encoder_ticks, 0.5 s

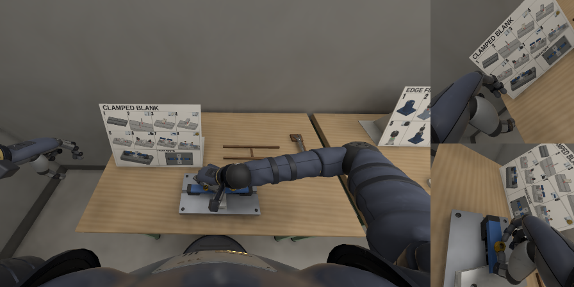R joints 61 30 -102 121 27 -54 51, 351 31 83, -1 2 -100, 55 83 1, 9, tips 16 30 106, 19 64 109, 7 44 72, -10 41 63, -22 41 57. L joints 99 116 -99 132 82 -55 8, 351 430 272, 0 0 -100, -98 18 0, 49, tips 15 -15 124, 24 -78 125, 6 -79 125, -10 -40 66, -21 -39 60. Torso joints 838. Base. Camera 123 0 680, 59 -1 -80, -1 -100 0
2738,2394,893,3428,2350,1434,2625,9,16,30,106,19,64,109,7,44,72,-10,41,63,-22,41,57,3175,3363,927,3546,2986,1418,2134,49,15,-15,124,24,-78,125,6,-79,125,-10,-40,66,-21,-39,60,838,0,0,2048

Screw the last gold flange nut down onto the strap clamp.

2738,2394,893,3428,2349,1434,2626,0,9,39,105,25,54,107,7,44,72,-10,41,63,-21,41,57,3175,3363,927,3546,2986,1418,2134,49,15,-15,124,23,-78,125,6,-78,125,-10,-41,66,-21,-39,60,838,0,0,2048
